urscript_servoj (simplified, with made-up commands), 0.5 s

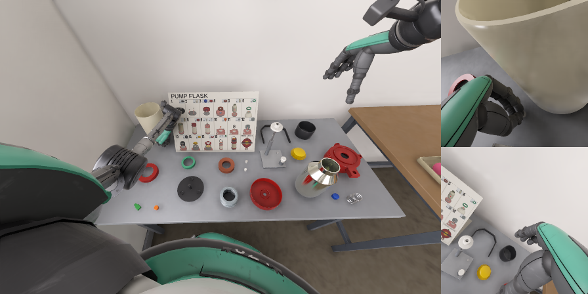R joints 70 37 -40 100 56 -92 23, 559 -149 1124, 1 0 -100, 94 33 1, 96, tips 15 -12 123, 21 106 124, 4 106 125, -13 107 122, -28 104 102. L joints 39 25 -13 47 1 -93 133, 498 486 729, 22 2 -98, 71 -69 14, 0, tips 16 -41 123, 23 -53 125, 6 -52 124, -10 -40 60, -21 -40 55. Torso joints 295. Base. Head 19 48. Camera 106 26 1343, 57 22 -79, 32 -95 -2
right: servoj([1.2171, 0.6519, -0.7016, 1.7459, 0.9762, -1.6033, 0.4055])
right: rq_move(0)
right: set_thumb([0.015, -0.012, 0.123])
right: set_index([0.021, 0.106, 0.124])
right: set_middle([0.004, 0.106, 0.125])
right: set_ring([-0.013, 0.107, 0.122])
right: set_little([-0.028, 0.104, 0.102])
left: servoj([0.6723, 0.4417, -0.2252, 0.8262, 0.0169, -1.6205, 2.3252])
left: rq_move(255)
left: set_thumb([0.016, -0.041, 0.123])
left: set_index([0.023, -0.053, 0.125])
left: set_middle([0.006, -0.052, 0.124])
left: set_ring([-0.010, -0.040, 0.060])
left: set_little([-0.021, -0.040, 0.055])
set_torso([0.295])
set_base([0.000, 0.000, 0.0000])
set_head([0.3302, 0.8392])

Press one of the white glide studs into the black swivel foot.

left: servoj([0.6609, 0.4727, -0.2478, 0.8948, 0.0567, -1.6723, 2.3294])
left: set_thumb([0.015, -0.042, 0.125])
left: set_index([0.023, -0.051, 0.125])
left: set_middle([0.007, -0.051, 0.125])
left: set_ring([-0.010, -0.041, 0.066])
left: set_little([-0.021, -0.039, 0.060])
set_base([0.000, 0.000, -0.0003])
